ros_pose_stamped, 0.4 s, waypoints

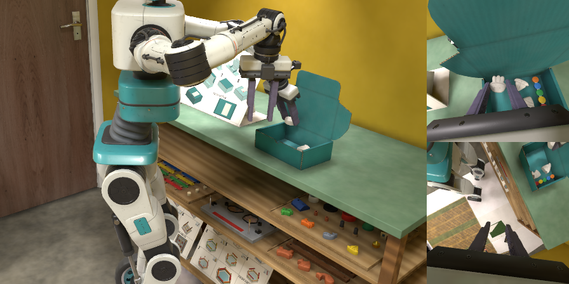R 346 -306 260, 0 9 -100, 100 1 0, 43. L 539 75 107, 40 32 -86, 53 -84 -6, 45. Base. Camera 85 -1538 722, 10 91 -40, 99 -9 4
right_pose: {position: {x: 0.3458, y: -0.3064, z: 0.2602}, orientation: {x: -0.704, y: -0.709, z: -0.030, w: 0.032}}
right_gripper: {position: 0.0435}
left_pose: {position: {x: 0.5395, y: 0.0753, z: 0.1071}, orientation: {x: -0.929, y: -0.260, z: -0.242, w: 0.103}}
left_gripper: {position: 0.0450}
base: {forward: 0.0000, left: 0.0000, turn_left: 0.000}

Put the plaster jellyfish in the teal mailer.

right_pose: {position: {x: 0.3458, y: -0.3064, z: 0.2602}, orientation: {x: -0.706, y: -0.707, z: -0.032, w: 0.029}}
left_pose: {position: {x: 0.5395, y: 0.0753, z: 0.0671}, orientation: {x: -0.931, y: -0.263, z: -0.234, w: 0.099}}
left_gripper: {position: 0.0350}
base: {forward: 0.0000, left: 0.0000, turn_left: 0.001}
